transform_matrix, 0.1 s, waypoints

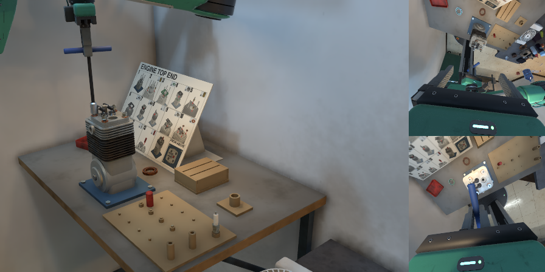R 373 -64 393, 0 0 -100, -53 -85 0, 13. L 603 -60 559, -55 -7 -83, -1 -100 9, 110. Base. Camera -348 -987 610, 74 56 -38, 60 -80 -1
right matrix: 0.850 -0.527 0.000 0.373 -0.527 -0.850 0.004 -0.064 -0.002 -0.004 -1.000 0.393; gripper: 0.013
left matrix: 0.834 -0.011 -0.551 0.603 -0.058 -0.996 -0.068 -0.060 -0.548 0.089 -0.831 0.559; gripper: 0.110
base: 0.000 0.000 0.000

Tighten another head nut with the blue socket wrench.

right matrix: 0.130 -0.991 -0.003 0.373 -0.991 -0.130 0.003 -0.064 -0.003 0.003 -1.000 0.392; gripper: 0.000
left matrix: 0.833 -0.012 -0.553 0.604 -0.052 -0.997 -0.057 -0.060 -0.550 0.076 -0.831 0.558
base: 0.001 0.000 0.000
